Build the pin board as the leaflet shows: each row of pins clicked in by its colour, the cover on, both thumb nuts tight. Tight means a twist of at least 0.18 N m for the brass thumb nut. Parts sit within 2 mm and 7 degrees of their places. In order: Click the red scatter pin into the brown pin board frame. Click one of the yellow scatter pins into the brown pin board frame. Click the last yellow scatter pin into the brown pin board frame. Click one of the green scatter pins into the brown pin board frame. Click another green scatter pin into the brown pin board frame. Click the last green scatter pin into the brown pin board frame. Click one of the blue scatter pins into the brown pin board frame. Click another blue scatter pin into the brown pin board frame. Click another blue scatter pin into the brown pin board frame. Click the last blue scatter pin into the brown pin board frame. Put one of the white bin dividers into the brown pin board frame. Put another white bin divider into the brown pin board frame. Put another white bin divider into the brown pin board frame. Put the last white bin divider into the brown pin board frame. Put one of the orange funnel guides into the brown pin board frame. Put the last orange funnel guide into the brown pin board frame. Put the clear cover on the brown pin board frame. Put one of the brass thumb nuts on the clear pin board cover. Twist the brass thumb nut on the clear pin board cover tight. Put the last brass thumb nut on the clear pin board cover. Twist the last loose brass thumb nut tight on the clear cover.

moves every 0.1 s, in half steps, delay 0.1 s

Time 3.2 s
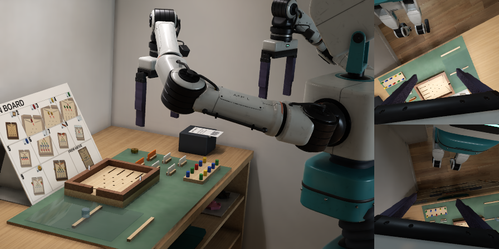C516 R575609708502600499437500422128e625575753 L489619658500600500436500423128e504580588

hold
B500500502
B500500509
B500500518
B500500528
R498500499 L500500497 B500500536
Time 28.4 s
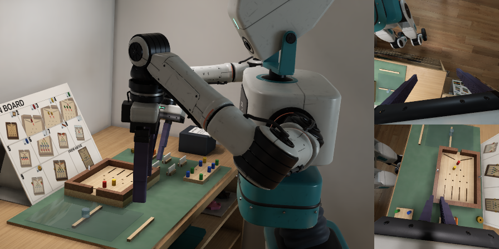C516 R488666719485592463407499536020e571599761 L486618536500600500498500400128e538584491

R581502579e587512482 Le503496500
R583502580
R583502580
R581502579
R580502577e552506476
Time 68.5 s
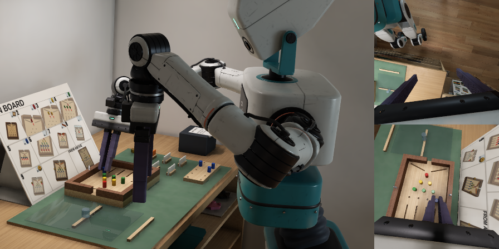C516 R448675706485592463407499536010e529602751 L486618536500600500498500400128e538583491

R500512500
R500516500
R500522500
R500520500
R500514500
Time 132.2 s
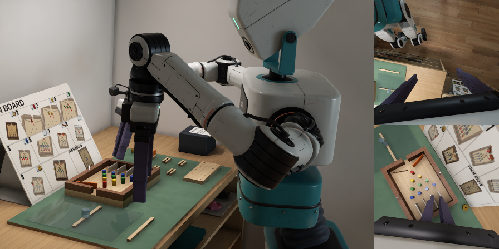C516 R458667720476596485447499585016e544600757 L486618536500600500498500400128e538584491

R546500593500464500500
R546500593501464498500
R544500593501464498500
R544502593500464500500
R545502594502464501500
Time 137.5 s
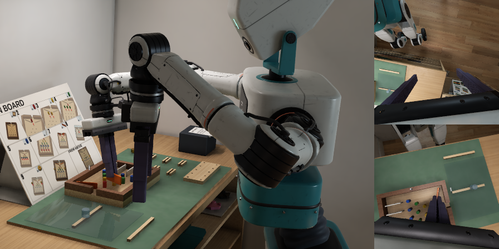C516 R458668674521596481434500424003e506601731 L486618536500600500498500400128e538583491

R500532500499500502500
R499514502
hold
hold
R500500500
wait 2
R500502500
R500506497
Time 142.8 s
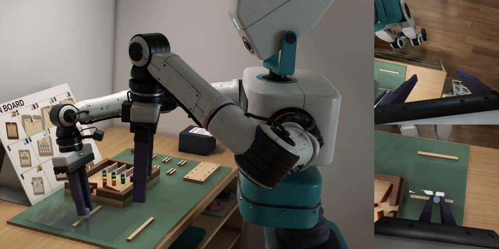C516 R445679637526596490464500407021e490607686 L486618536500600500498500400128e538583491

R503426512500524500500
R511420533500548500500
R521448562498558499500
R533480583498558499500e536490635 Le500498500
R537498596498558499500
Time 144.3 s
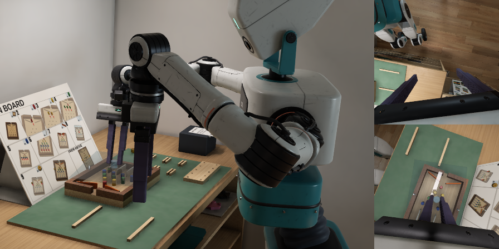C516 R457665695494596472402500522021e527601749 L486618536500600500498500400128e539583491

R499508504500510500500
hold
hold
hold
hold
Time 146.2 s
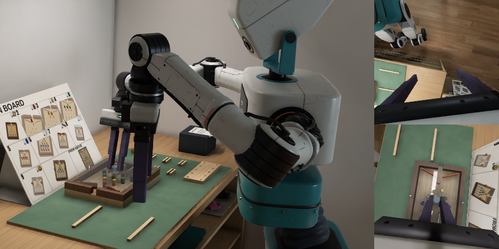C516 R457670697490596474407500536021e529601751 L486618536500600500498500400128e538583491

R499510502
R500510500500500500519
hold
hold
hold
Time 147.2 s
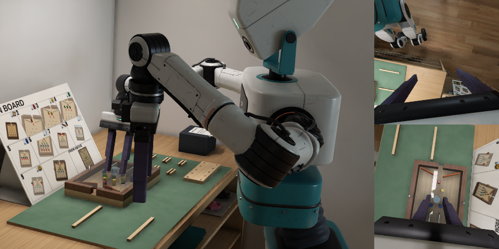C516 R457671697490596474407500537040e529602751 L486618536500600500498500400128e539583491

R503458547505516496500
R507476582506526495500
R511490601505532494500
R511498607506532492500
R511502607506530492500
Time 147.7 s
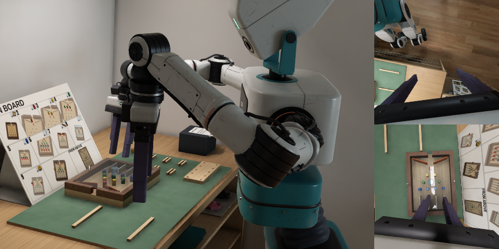C516 R459664716489597480417502556040e535599754 L486618536500600500498500400128e538583491

R510504606507530493500
R511502607507530493500
R513498605507530493500
R511498604507532493500
R511498604507532493500e502490501 Le500500500
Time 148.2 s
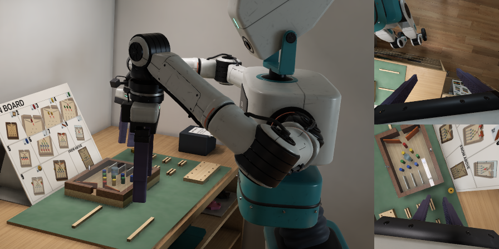C516 R462664745491599488436503577040e542599756 L486618536500600500498500400128e539583491

R511498604507530493500
R511498604507530493500
R512500603507530493500
R513508598509530494500
R508534577508522496500
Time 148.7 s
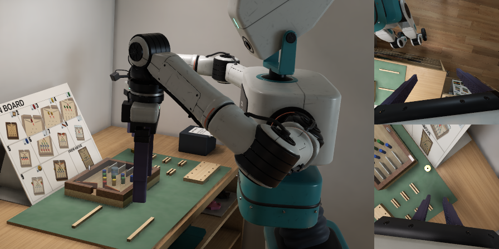C516 R465664773496600496462502592040e540598756 L486618536499600500498500400128e539583491

R504558552505512496500
R501560526504506498500
R501546508503502500500
R500526500
R500512500
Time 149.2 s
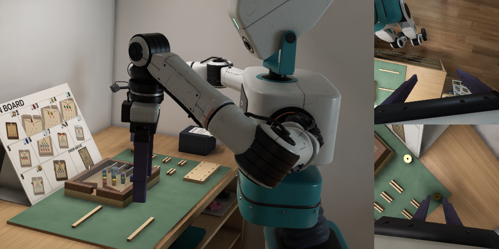C516 R466676783498600499471500596040e535601754 L486618536499600500498500400128e539583491

R500506500
hold
hold
hold
R499512502
R496524502
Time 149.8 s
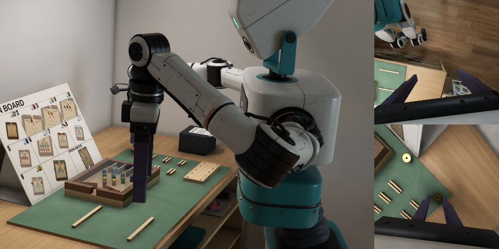C516 R466677783498600499471500596040e535602754 L486618536500600500498500400128e539583491

R497528500
R500526500
R502518501
R502510501500500500460
R500504500
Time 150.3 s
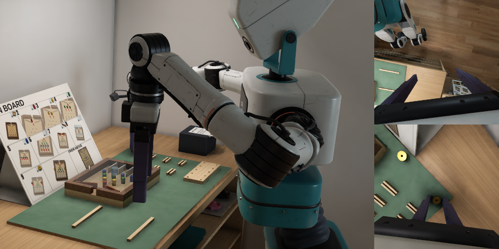C516 R466684784498600499471500596040e534604753 L486618536500600500498500400128e539583491

hold
hold
R500498500
R500482500
R500460500500494500500
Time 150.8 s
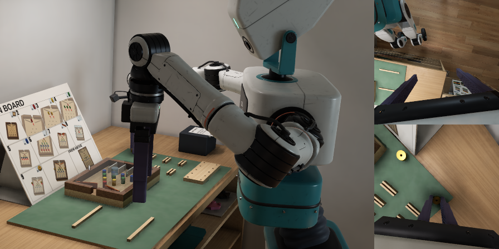C516 R466684784498600499470500596024e534604753 L486618536500600500498500400128e539583491

R499438502500470500500
R497424498500444500500
R489430475500432500500
R481446452500428500500
R475470432500428500500
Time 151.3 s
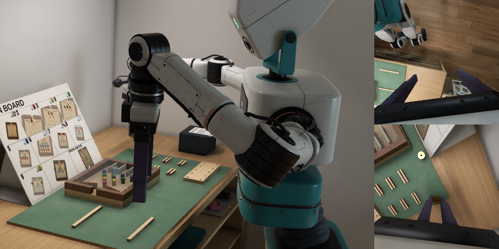C516 R465668781498600499439500579024e536599754 L486618536500600500498500400128e538583491

R475490422498428499500
R471498420498430499500e485492494 Le500500500
R471500420500430500500
R471500417500430500500
R471502414498430499500
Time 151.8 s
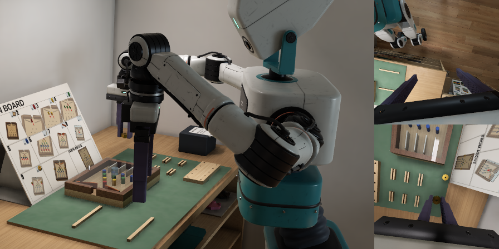C516 R458664761499600498403500523024e533597753 L485618536500600500498500400128e538583491

R468500415498430499500
R467500417500428500500
R468500418500428500500
R471500420497430500500
R470500422497430500500
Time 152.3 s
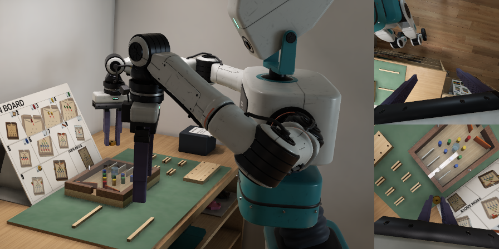C516 R450664738501600499410500456024e524598747 L486618536500600500498500400128e538583491

R470500422500430500500
R469500421500430500500
R467500419500430500500
R470504426499428502500e461494462 Le500500500
R475508435499428502500
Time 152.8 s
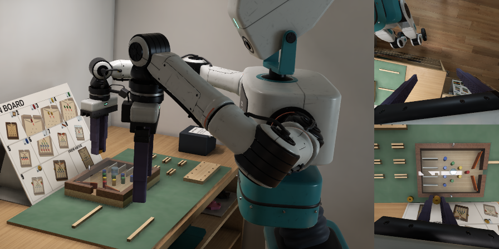C516 R441664716502600499457500410024e513598738 L486618536500600500498500400128e538583491

R484514457499430502500
R492522477502434501500
R496520492500460500500
R500510497500486500500
R500502500
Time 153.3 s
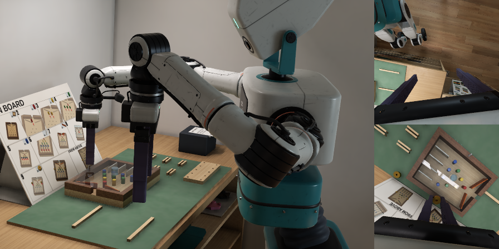C516 R438669706502600500514500401024e507599732 L486618536500600500498500400128e538583491

hold
hold
R500504500
R500506500
R500508500
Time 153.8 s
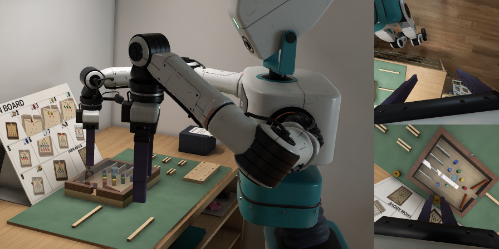C516 R438670706502600500515500401024e507599733 L486618536500600500498500400128e539583491

R503506500
R500504500
R500504500
R500506497
hold
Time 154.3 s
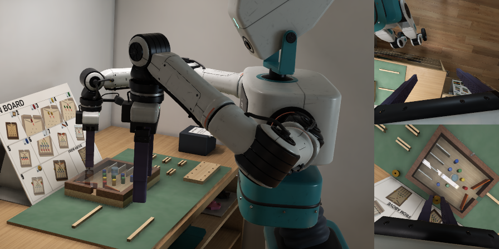C516 R437671706502600500515500401024e507600732 L486618536500600500498500400128e539583491

R501502498
R503500500
R503504500
R501508498
hold
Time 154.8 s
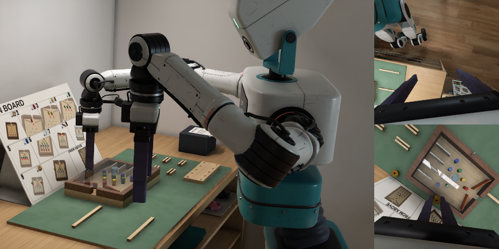C516 R437672706502600501515500401024e507600733 L486618536500600500498500400128e539583491

hold
R501504498500546500500
R501506498498592499500
R501506498498608499500
R501506498498608499500
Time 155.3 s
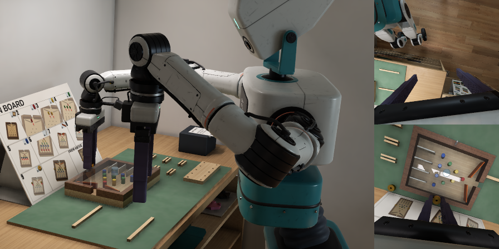C516 R437672706502600500471500404024e507601732 L486618536499600500498500400128e538583491

R501506498500610500500
R501504498500610500500
R501506498498610499500
R500506497497610500500e502498501
R498504499500610500500
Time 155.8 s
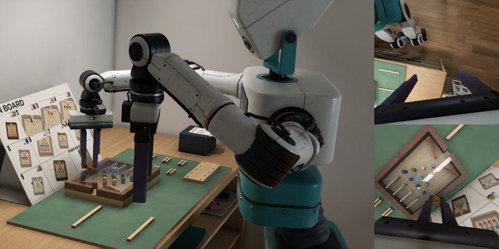C516 R437672705501600498403500475024e507601732 L486618536499600500498500400128e539583491

R498504499500610500500
R498504499499610502500
R498504499499610502500
R498506499500610500500
R500506500500610500500
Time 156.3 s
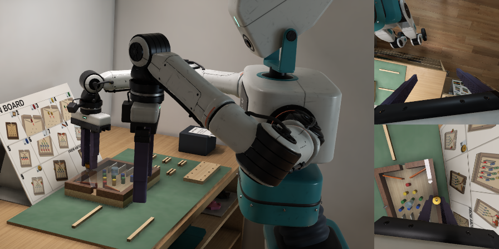C516 R437672705499600498429500570024e507601732 L486618536500600500498500400128e539582491

R499506502500610500500
R499504502500610500500e502498501
R499504502500610500500
R499504502500610500500
R499504502500610500500
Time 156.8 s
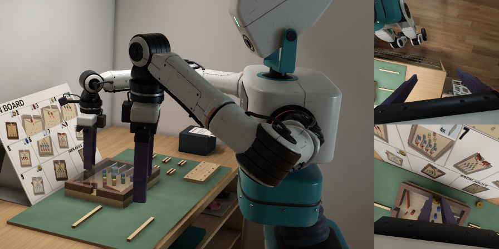C516 R437672706498600500524500597024e507601732 L486618536499600500498500400128e539582491

R499504502500610500500
R500504503500612500500
R502504501500612500500e502494504
R502504501500610500500
R502502501500610500500
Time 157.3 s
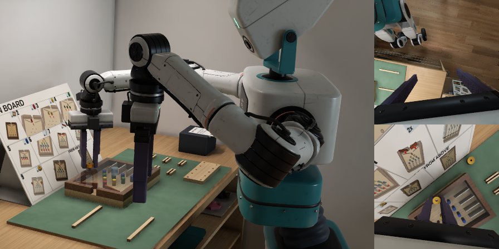C516 R437672706499600502596500529024e507601732 L486619536500600500498500400128e539583491

R503504502500610500500
R503504502500610500500
R503504502501610498500
R503504500500602497500
R503504500498564499500
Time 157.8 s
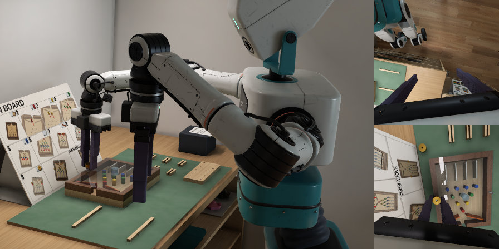C516 R437672706501600502574501433024e508601733 L486618536500600500498500400128e538583491

hold
R504502501501504498500
hold
hold
R503504500498498499514
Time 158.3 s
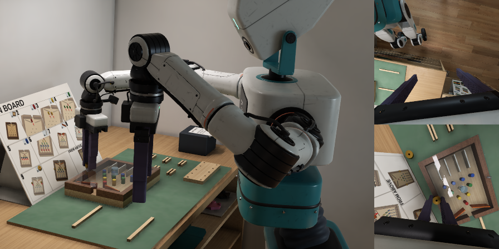C516 R437672706501600501560501420024e508601733 L485619536500600500498500400128e538583491

R503504500500498497508
R503504500501500498500
hold
R500498503
hold
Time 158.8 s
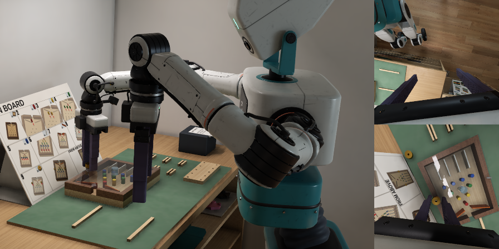C516 R438673706502600502560500420032e507601732 L486618536500600500498500400128e538583491

R500498500500496500500
R498498499500484500500
R497496498500464500500
R498496499500432500500
R498498499500406500500
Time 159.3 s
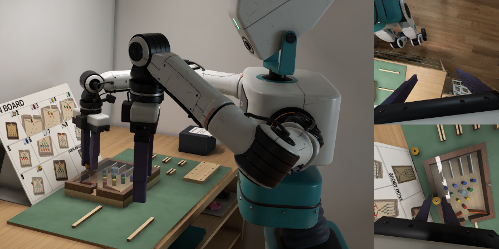C516 R437672706501600502575500434032e507601732 L486618536500600500498500400128e538583491

R500500500500396500500
R500502500500394500500
R500500500500392500500
R500500500500392500500
R500502500500392500500e502492501
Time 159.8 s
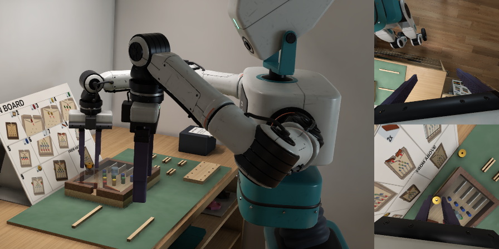C516 R437672706499600502596500527032e507601732 L486618536500600500498500400128e538583491

R500502500500392500500
R499500502500392500500
R500500500500394500500
R500500500500394500500
R500500500500392500500
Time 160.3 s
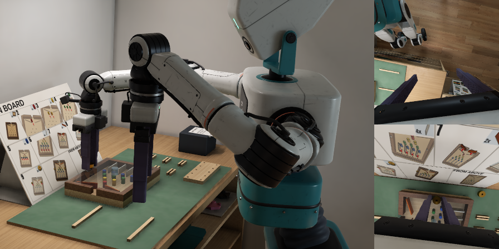C516 R437672706498600501528500596032e507601732 L486618536500600500498500400128e538583491

R500500500500392500500
R500500500500392500500
R500498500500392500500
R500498500500392500500
R500500500500394500500
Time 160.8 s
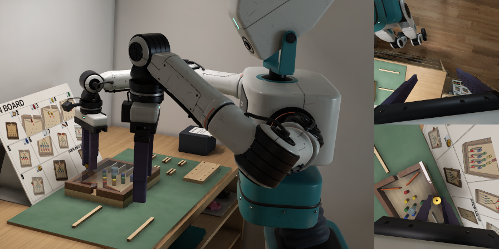C516 R437672705498600499433500574032e507601732 L486618536500600500498500400128e538583491

R502502501500394500500
R500500500500392500500
R500500500500392500500
R500500500500392500500
R500500500500392500500
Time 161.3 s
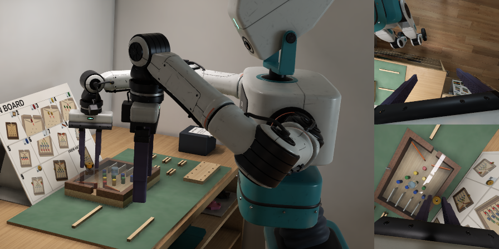C516 R437672705500600498402500482032e507601733 L486618536500600500498500400128e538583491

R500500500500394500500e500494500
R500500500501394498500
R500500500501392498500
R500500500500392500500
R500500500500392500500
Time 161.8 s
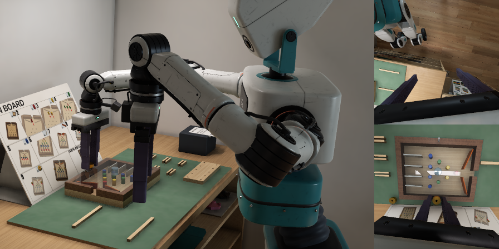C516 R437672705502600499464500407032e507601732 L486619536500600500498500400128e539582491

R500500500500400500500
R498500499500438500500
R500500500500478500500
hold
R500500500500500500468
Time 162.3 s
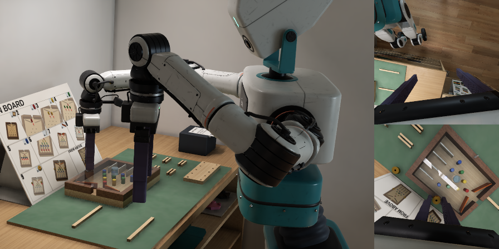C516 R437672706502600500522500402032e507601732 L486618536500600500498500400128e539583491

hold
hold
hold
hold
hold
R501500498500508500500
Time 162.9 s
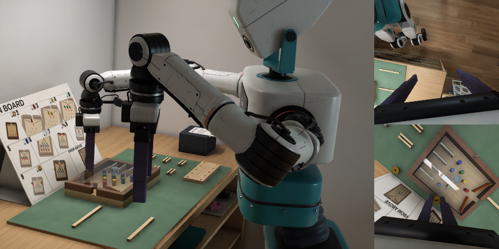C516 R437672706502600500522500402024e507601732 L486618536500600500498500400128e539582491

R500500500500546500500
R500500500500588500500
R500500500500608500500
R500500500500610500500
R500500500500610500500e502496501
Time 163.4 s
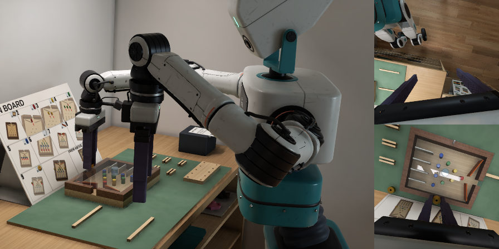C516 R437672705502600499467500406024e507601732 L486618536500600500498500400128e539582491

R502500501500610500500
R502500501500610500500
R502500501500612500500
R500500500500612500500
R500500500500610500500
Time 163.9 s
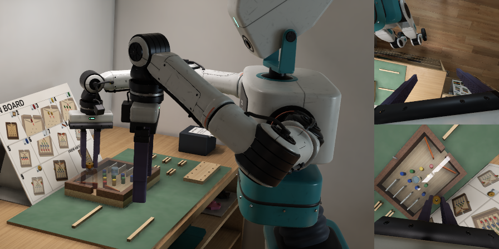C516 R437672705500600498402500481024e507601732 L485618536500600500498500400128e539583491

R500500500500610500500e502494501
R502500501500610500500
R500500500500610500500
R500500500500610500500
R500500500500612500500
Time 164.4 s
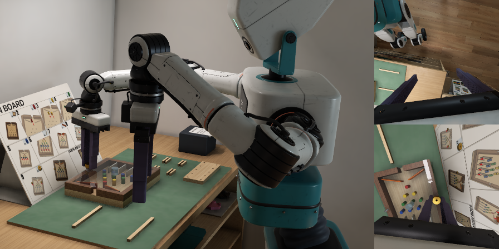C516 R437672705498600499434500575024e507601732 L485618536500600500498500400128e538583491

R500502500500612500500
R502500501500610500500
R502500501500610500500
R502502501500610500500
R500502500500610500500
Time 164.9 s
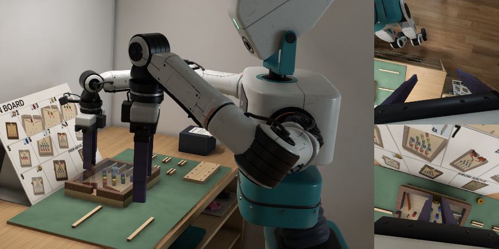C516 R437672706498600501532500595024e507601732 L485618536500600500498500400128e538583491

R501502498500610500500e502494501
R501502498500610500500
R501502498500610500500
R500502500500612500500
R500502500500610500500
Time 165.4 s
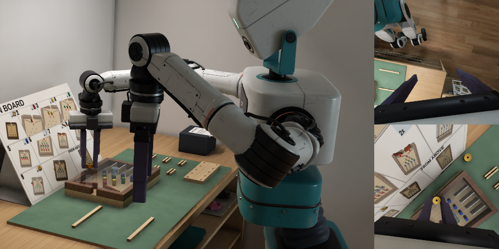C516 R437672706499600502598500520024e507601732 L486618536500600500498500400128e538583491

R500502500500610500500
R500502500500610500500
R500502500500604500500
R500502500500564500500
R500502500500522500500
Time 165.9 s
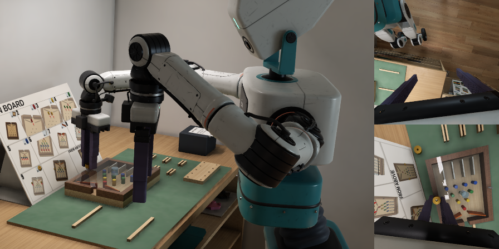C516 R437672706502600502568500427024e507601732 L486618536500600500498500400128e539583491

hold
hold
R500502500500500500514
R500502500500500500508
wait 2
R500500500499492502500
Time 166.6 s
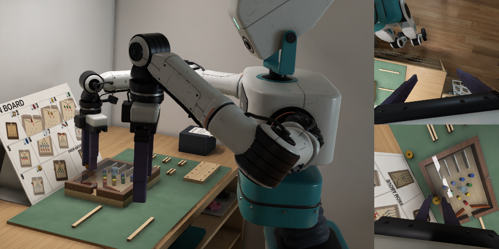C516 R437672706502600502560500420038e507602732 L486618536500600500498500400128e539583491

R500498500499454502500
R500500500500412500500
R500500500500394500500
R500500500500390500500
R500500500500390500500e500492500
